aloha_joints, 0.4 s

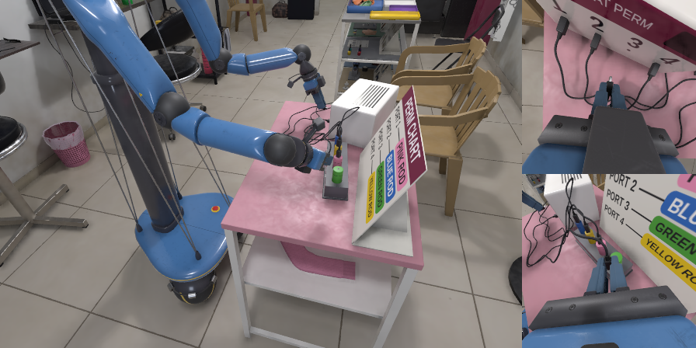R joints 8 29 62 54 -75 98, 683 -125 933, 38 73 -57, 90 -43 5, 11. L joints 19 11 88 8 -75 -20, 577 351 855, 42 -1 -91, -2 -100 0, 11. Torso joints 731. Base. Camera 784 -852 1478, -30 71 -64, 94 35 -5
[0.327, 0.190, 1.531, 0.147, -1.310, -0.353, 0.12, 0.139, 0.498, 1.083, 0.939, -1.303, 1.718, 0.12, 0.731, 0.000, 0.000, 0.000]

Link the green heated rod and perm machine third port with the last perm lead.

[0.313, 0.280, 1.381, 0.211, -1.278, -0.519, 0.00, 0.123, 0.565, 0.889, 1.098, -1.189, 1.621, 0.00, 0.731, 0.000, 0.000, 0.000]
